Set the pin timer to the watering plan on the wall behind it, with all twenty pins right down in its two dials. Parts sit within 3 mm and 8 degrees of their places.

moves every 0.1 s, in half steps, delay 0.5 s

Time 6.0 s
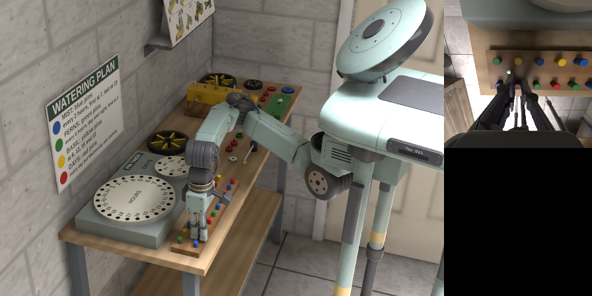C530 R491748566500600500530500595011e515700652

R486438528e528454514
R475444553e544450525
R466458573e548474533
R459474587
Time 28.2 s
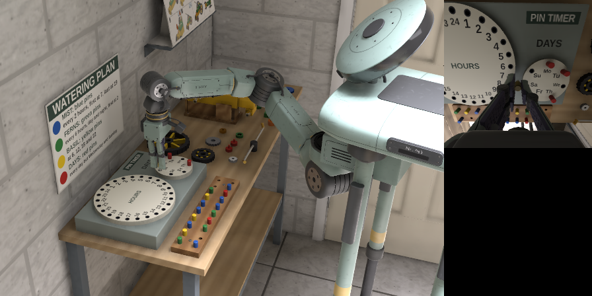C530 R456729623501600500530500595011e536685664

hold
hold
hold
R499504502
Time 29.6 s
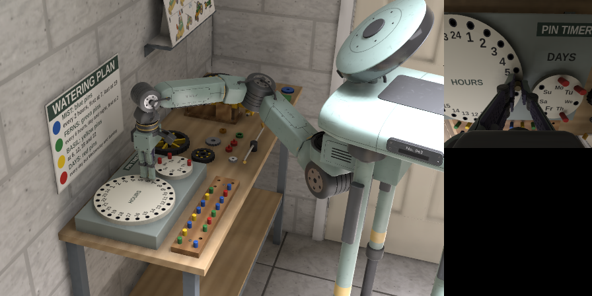C530 R450737622500600500530500595011e530688661

R500500500500500500506
hold
hold
R500498500500500500505
R500482500
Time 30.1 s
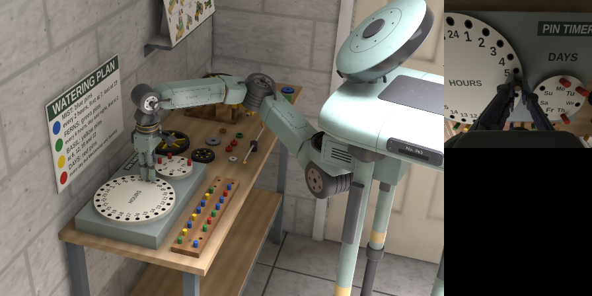C530 R450737621500600500530500595011e530688661

R504466498
R524456497
R549456498
R578474496
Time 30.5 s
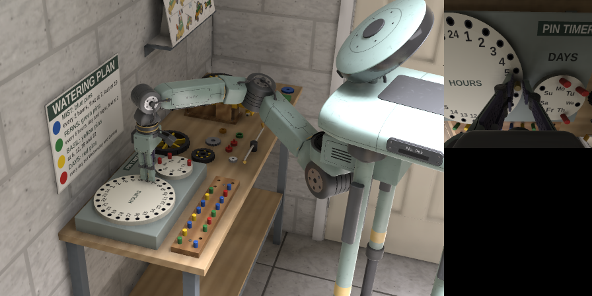C530 R450737621500600500530500595017e530688661

R597498494
R607514492
R609522494
R610524492
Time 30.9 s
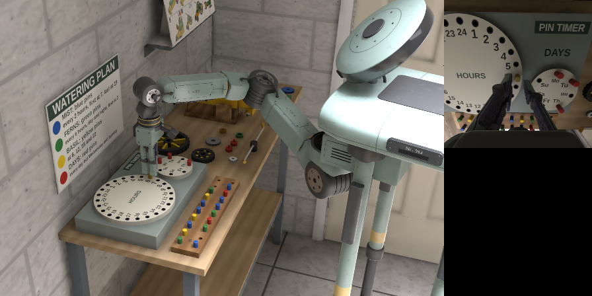C530 R453730621500600500530500595022e532685661

R607526492e583506527
R610530492
R604536493
R585546494
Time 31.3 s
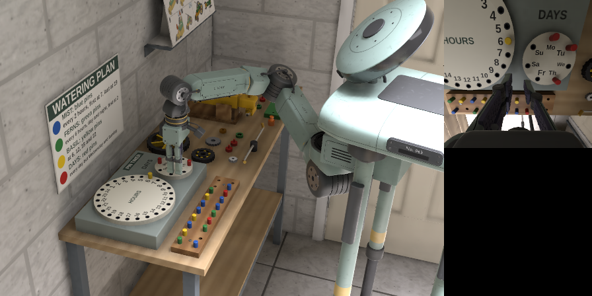C530 R474730620499600501530500595022e546683668

R561554494
R531552498
R511544499
R500526500
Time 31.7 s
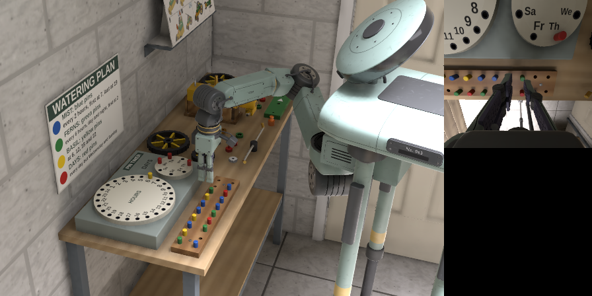C530 R497736618499600501530500595022e564685674

R500514500
hold
hold
hold
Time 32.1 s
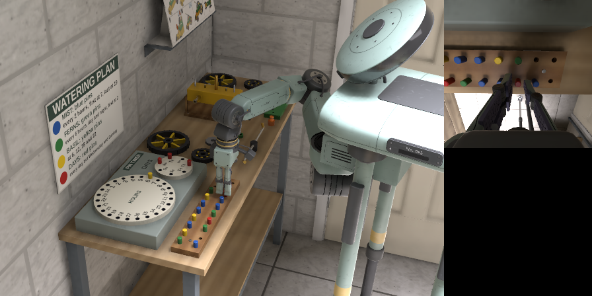C530 R507746617499600500530500595022e574691678

R500500500500500500478
hold
hold
hold
hold
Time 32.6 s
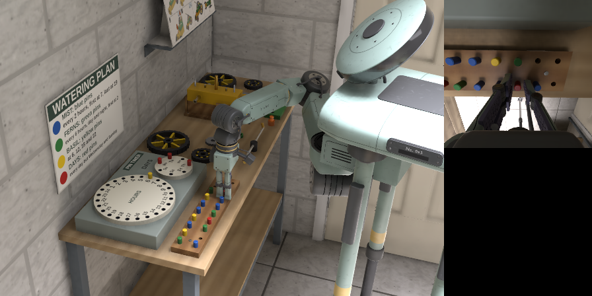C530 R507749617500600500530500595022e574692678

hold
R500492500
R500476500
R493456502
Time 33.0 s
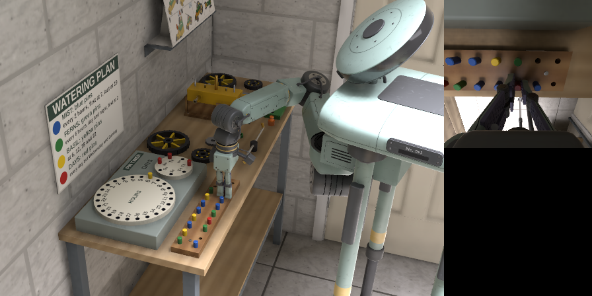C530 R507749617500600500530500595011e574692678

R483440507
R466436515
R449446522e472474489
R437462527e462480489
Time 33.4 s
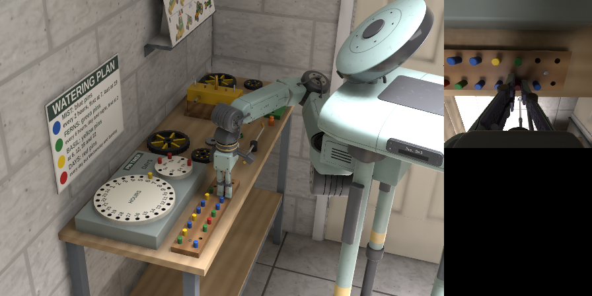C530 R507748617500600500530500595010e574692678

R428474531e457488489
R424482532e454494489
R423486534e454496489
R427492532
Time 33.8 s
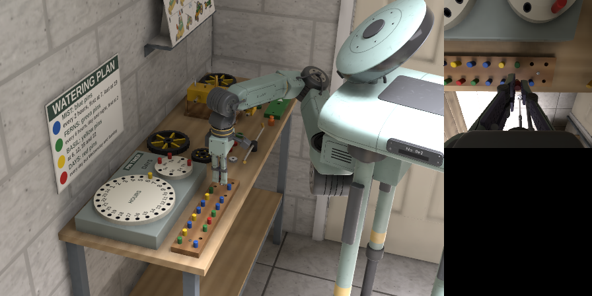C530 R502736619500600500530500595010e572688677

R433504529
R453514520
R478518510
R496516502
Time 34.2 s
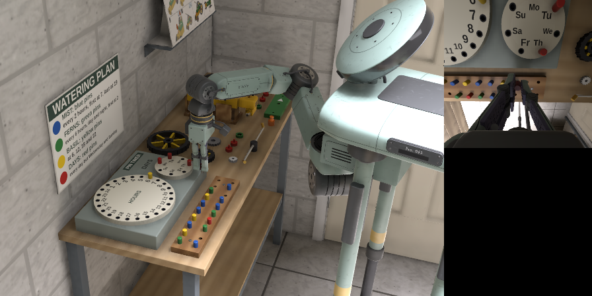C530 R487730626501600500530500595010e563685674

R500510500
hold
R500502500
hold
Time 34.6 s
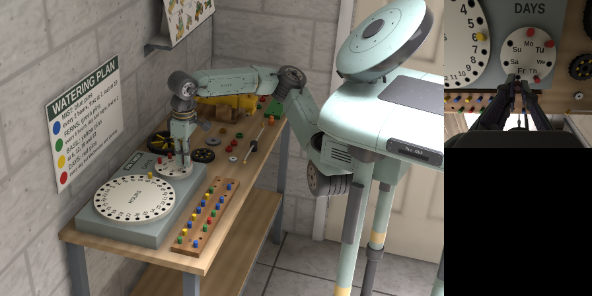C530 R475731631500600500530500595010e554686672

hold
hold
R500502500
R501506498
R501512498
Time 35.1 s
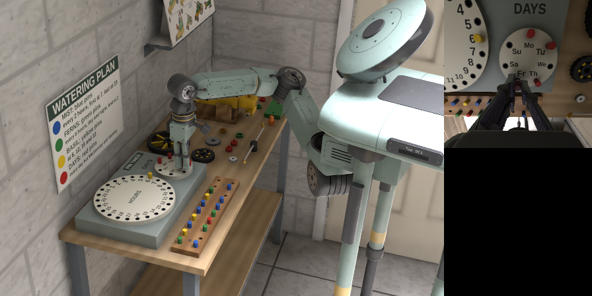C530 R475733631500600500530500595010e554687673

R502516501
R502518501
R500520500
hold
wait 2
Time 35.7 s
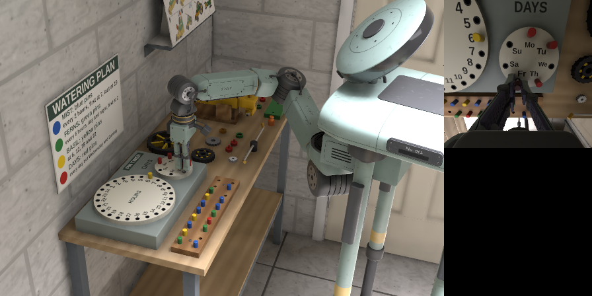C530 R475734631500600500530500595010e554688673

R500500500500500500510
R500500500500500500507
hold
hold
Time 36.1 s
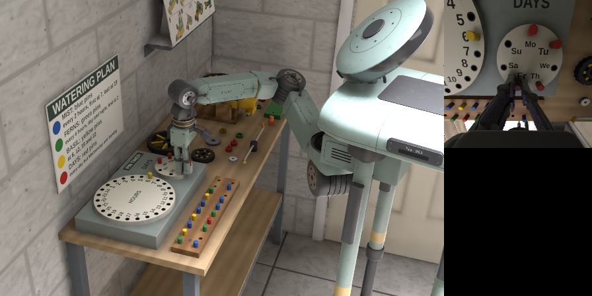C530 R475738631500600500530500595010e554689673

R500492500500500500505
R500474500
R513460498
R534458495500498500500
R558470492500496500500
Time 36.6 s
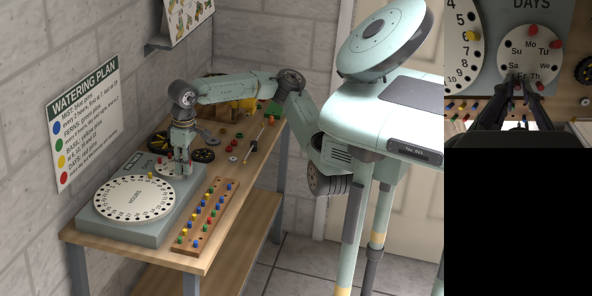C530 R475738631500600500530500595017e554689673

R576486489500494500500
R586504487498494499500
R588514487498496499500e570506513
R586524487498496499500
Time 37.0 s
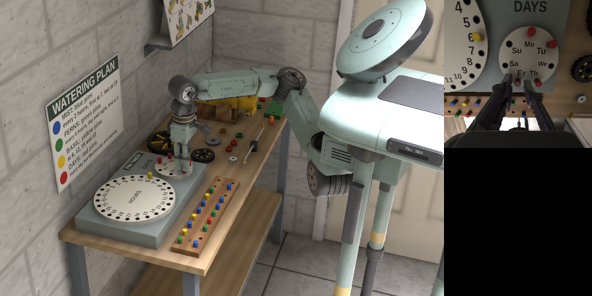C530 R476733631500600500530500595022e555687673

R580534487500496497500
R564550490500496497500
R543566493498494499500
R525568495
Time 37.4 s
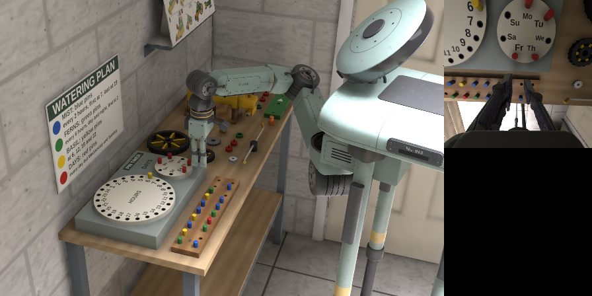C530 R491729629499600500526500596022e566686675

R511556499
R503536500
R500518500
R498508499
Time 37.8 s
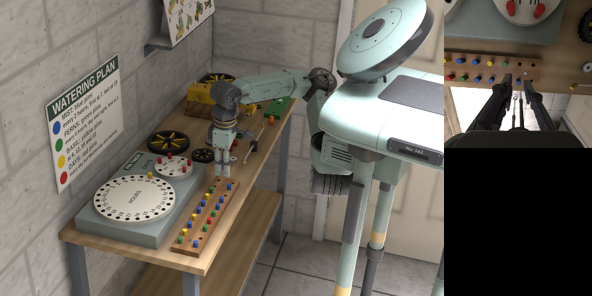C530 R507736626500600500524500597022e580690678

hold
R500500500
hold
hold
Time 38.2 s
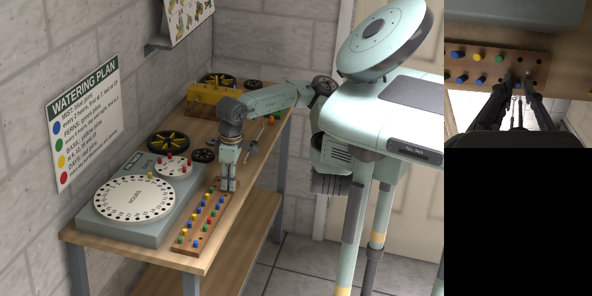C530 R510748626500600500522500598022e582697679

R500500500500500500478
hold
hold
hold
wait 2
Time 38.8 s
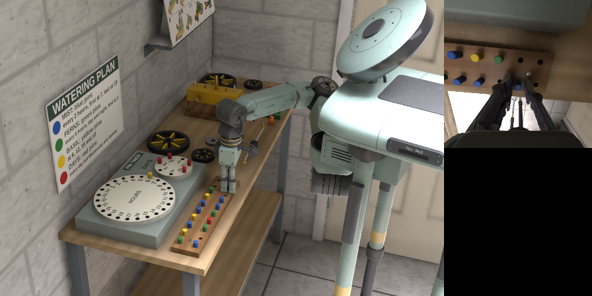C530 R510749625500600500522500598022e582697680

hold
hold
R500492500
R500476500
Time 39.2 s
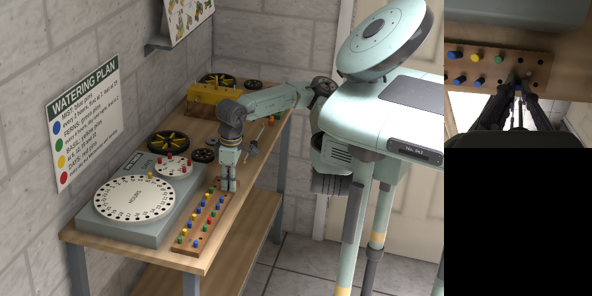C530 R510749625500600500522500598011e582697680

R493458499
R480440499e482462490
R457436495
R431446491
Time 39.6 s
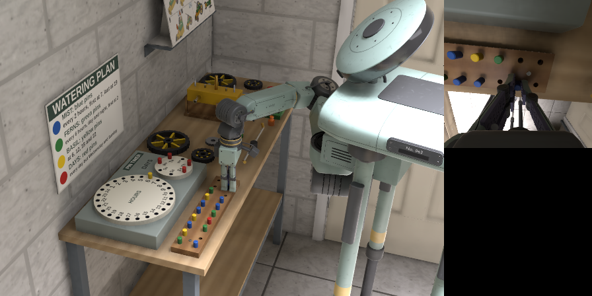C530 R510749625500600500522500598010e582697680

R410462488
R400476487
R400486485
R395488483
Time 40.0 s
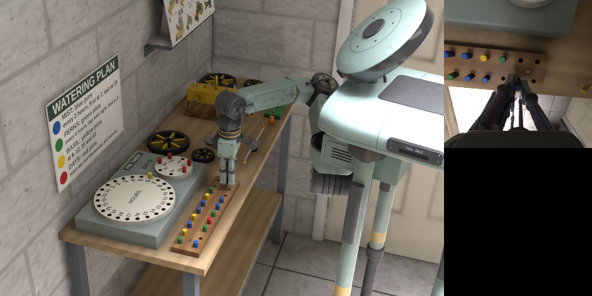C530 R508741625500600500522500598010e581693678

R396492486
R396492486
R404498488
R417508489
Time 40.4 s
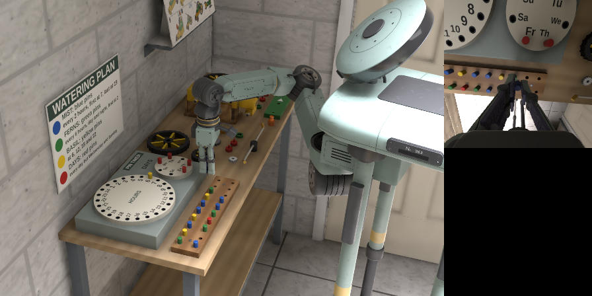C530 R491732623501600499522500598010e564686675

R441516494
R473520498
R494518500
hold
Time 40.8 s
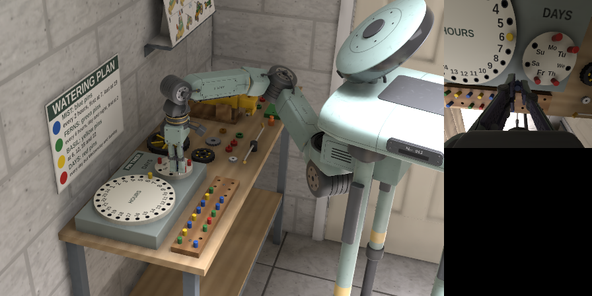C530 R469729620501600499522501598010e544684668

R500504500
R500502500
hold
hold
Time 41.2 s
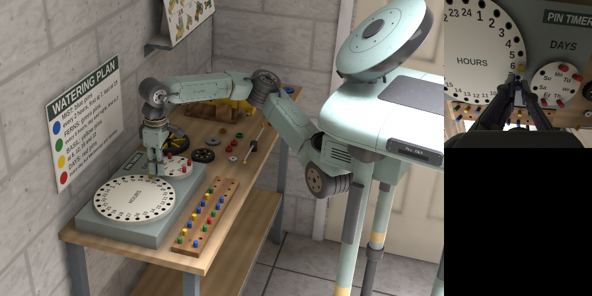C530 R457732618501600500522500598010e534686663

R500504500
R499506502
R499512502
R500516500
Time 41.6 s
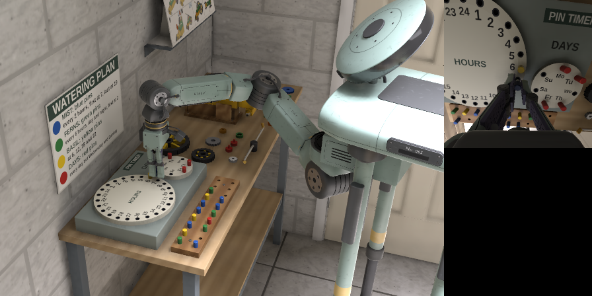C530 R457733618500600500522500598010e534687663

R500518500
R500516500
R500510500
hold
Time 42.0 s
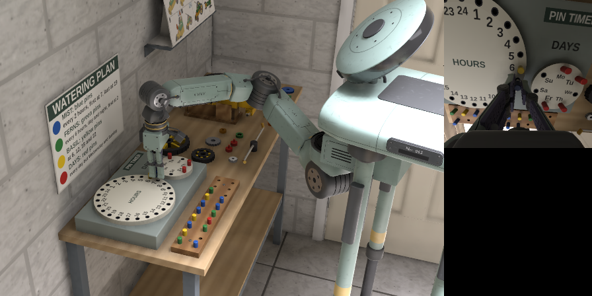C530 R457734619500600500522500598010e534687663

hold
R500502500500500500510
R500502500500500500507
hold
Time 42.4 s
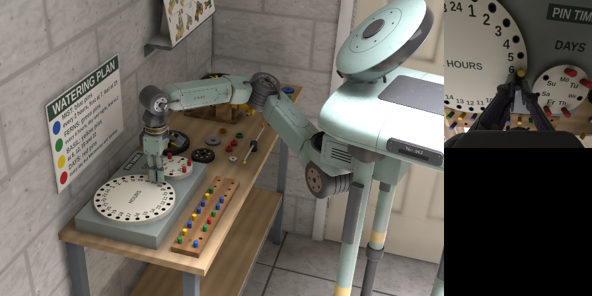C530 R457737619500600500522500598010e534689664

hold
R500490500500500500505
R500472500
R511462496
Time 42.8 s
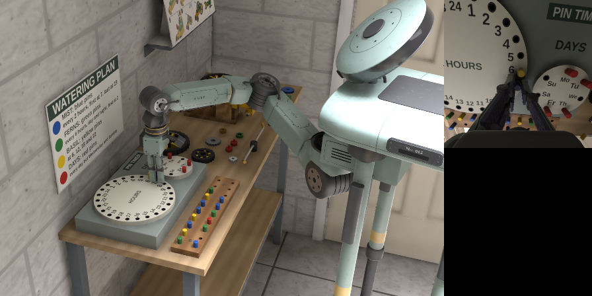C530 R457738619500600500522500598014e534689664

R533462492500502500500e524472503
R557474489500504500500
R577494485500504500500
R585512484501504498500
